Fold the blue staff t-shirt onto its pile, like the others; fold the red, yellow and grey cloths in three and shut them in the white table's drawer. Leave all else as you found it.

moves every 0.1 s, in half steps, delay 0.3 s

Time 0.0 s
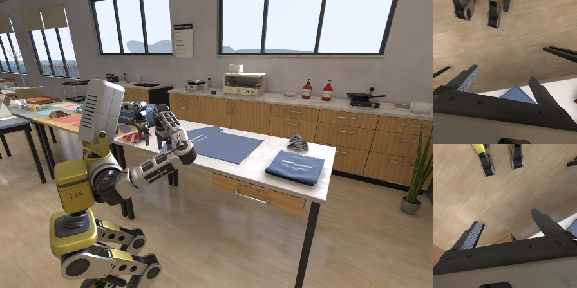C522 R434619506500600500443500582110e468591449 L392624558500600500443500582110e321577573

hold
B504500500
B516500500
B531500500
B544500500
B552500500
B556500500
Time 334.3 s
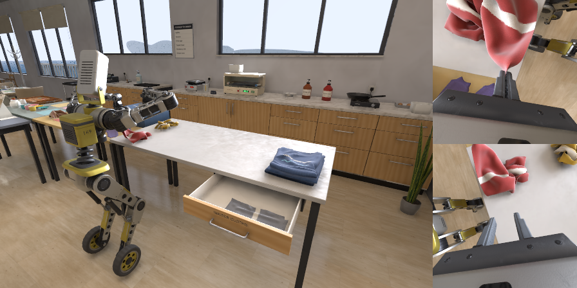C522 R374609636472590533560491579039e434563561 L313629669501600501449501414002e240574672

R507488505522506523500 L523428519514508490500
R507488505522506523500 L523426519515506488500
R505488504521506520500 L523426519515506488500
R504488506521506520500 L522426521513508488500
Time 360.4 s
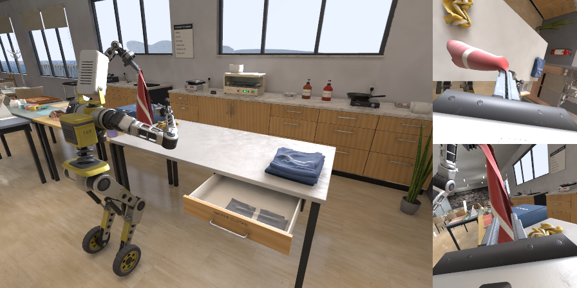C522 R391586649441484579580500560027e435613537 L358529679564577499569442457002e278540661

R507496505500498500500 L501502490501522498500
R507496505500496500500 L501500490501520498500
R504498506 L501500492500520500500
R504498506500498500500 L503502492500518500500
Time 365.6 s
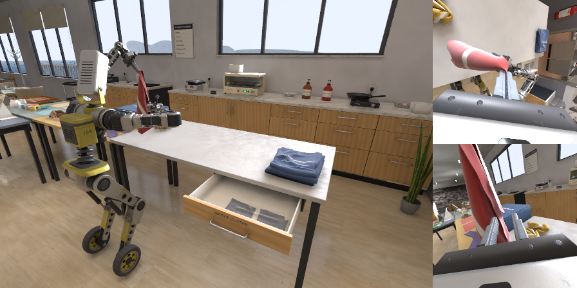C522 R381586665463491593593500537030e440587553 L359530674560577477550442436002e285541661

hold
hold
hold
hold
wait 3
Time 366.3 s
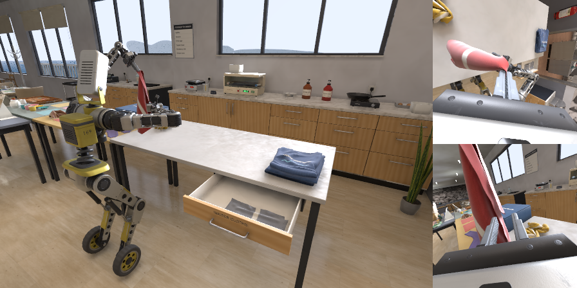C522 R381586664463491593593500537030e440587553 L359530674560577477550442436002e285541661

hold
hold
hold
hold
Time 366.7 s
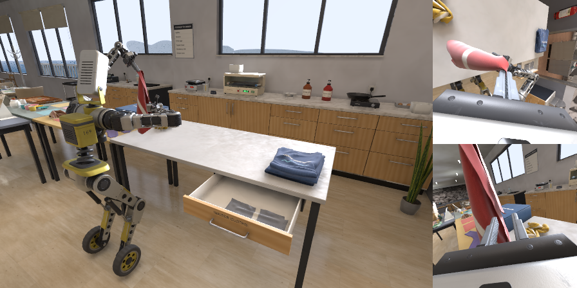C522 R381586664463491593593500537030e440587553 L359530674560577477550442436002e285541661

hold
hold
hold
R501506509
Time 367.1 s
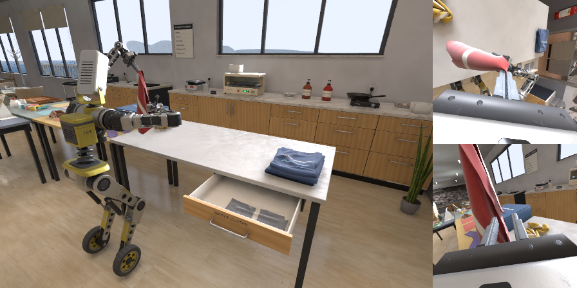C522 R381586664463491593593500537030e440587553 L359530674560577477550442436002e285541661

R502510520
R500510525
R497510527
R494506528
R493502527
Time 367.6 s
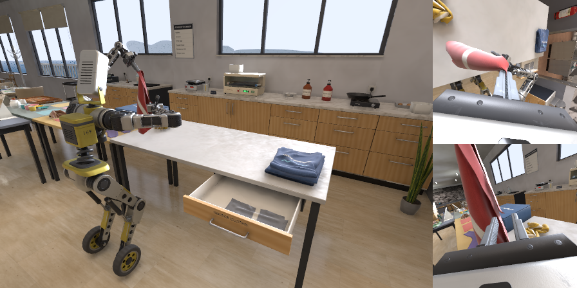C522 R381587667463491593593500537030e439588555 L359530674560577477550442436002e285541661

R491500525
R490500522
R490500518
R491500514
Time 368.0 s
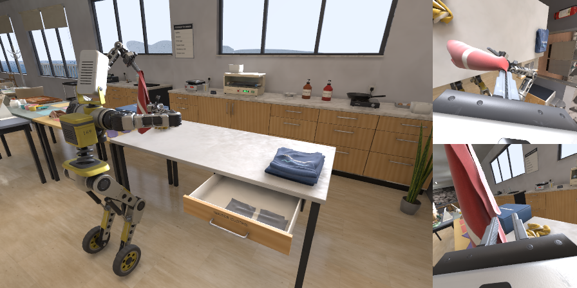C522 R379588673463491593593500537030e439589561 L359530674560577477550442436002e285541661

R492498510
R494496506
R494490504
R494486504
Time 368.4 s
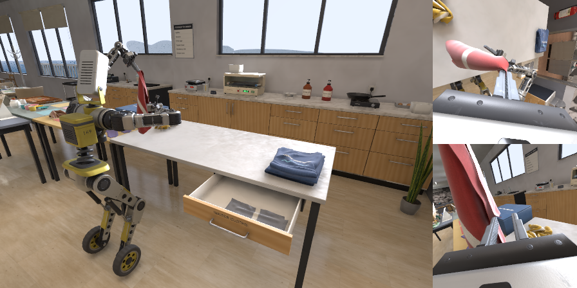C522 R377588677463491593593500537030e438589566 L359530674560577477550442436002e285541661

R494486504
R497486503
R500488500
R500490500
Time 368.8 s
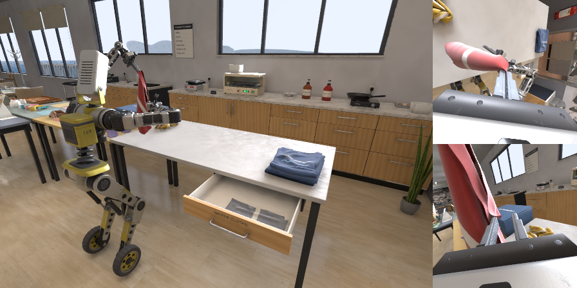C522 R376586678463491593593500537030e437586568 L359530674560577477550442436002e285541661

hold
hold
hold
hold
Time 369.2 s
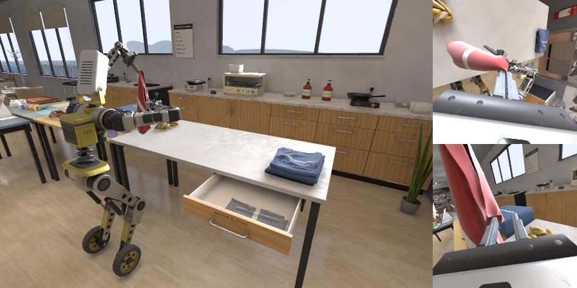C522 R376583678463491593593500537030e437584568 L359530674560577477550442436002e285541661

hold
hold
hold
hold
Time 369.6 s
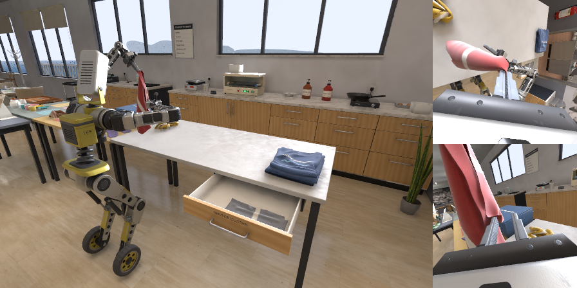C522 R376583679463491593593500537030e437584568 L359530674560577477550442436002e285541661

hold
hold
hold
hold
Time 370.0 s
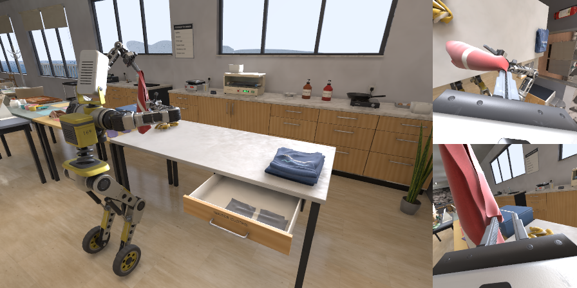C522 R376583678463491593593500537030e437584568 L359530674560577477550442436002e285541661

hold
hold
hold
hold
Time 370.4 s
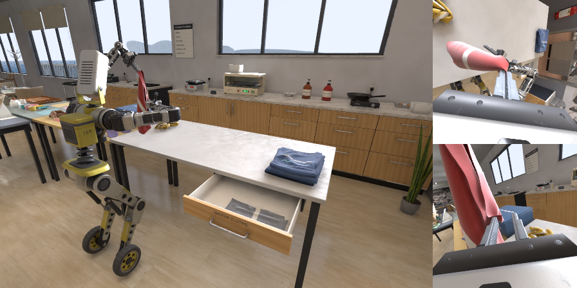C522 R376583678463491593593500537030e437584568 L359530674560577477550442436002e285541661

hold
hold
hold
hold
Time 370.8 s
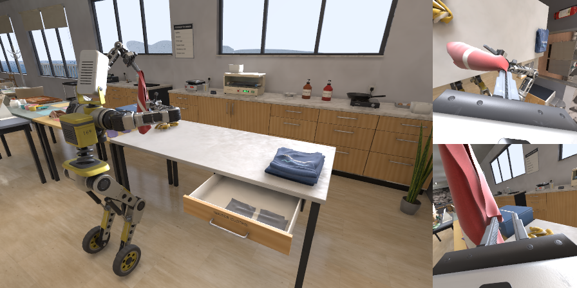C522 R376583678463491593593500537030e437584568 L359530674560577477550442436002e285541661

hold
hold
hold
hold
hold
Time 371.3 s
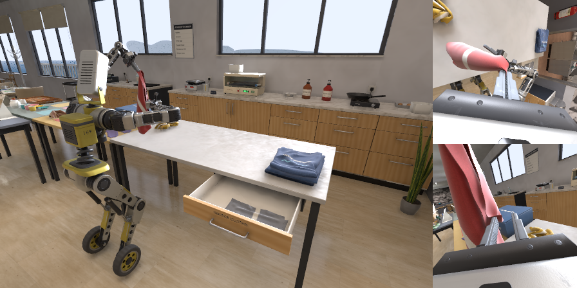C522 R376583678463491593593500537030e437584568 L359530674560577477550442436002e285541661

hold
hold
hold
hold
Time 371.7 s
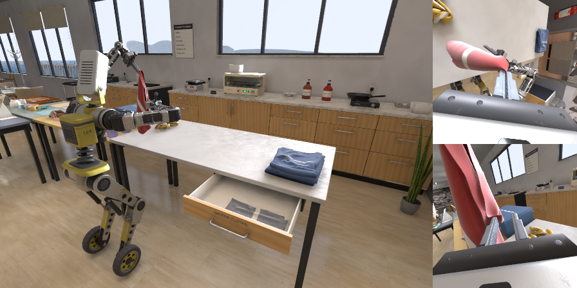C522 R376583678463491593593500537030e437584568 L359530674560577477550442436002e285541661

hold
R500502500500500500504
R501508498
R503516497
R503524497
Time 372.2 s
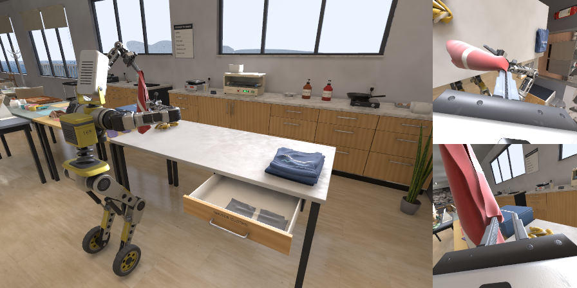C522 R376584678463491593593500537031e437584568 L359530674560577477550442436002e285541661

R501526498
R499520497
R498512495500500500505
R493506495
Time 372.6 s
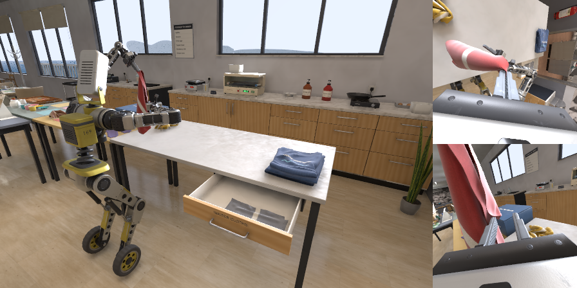C522 R376588678463491593593500537034e437587568 L359530674560577477550442436002e285541661

R487504495500500500497
R485502495
R489500496
R494500498
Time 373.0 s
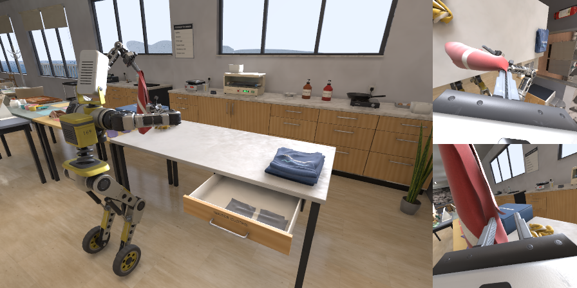C522 R375590677463491593593500537039e437589567 L359530674560577477550442436002e285541661

hold
hold
hold
hold
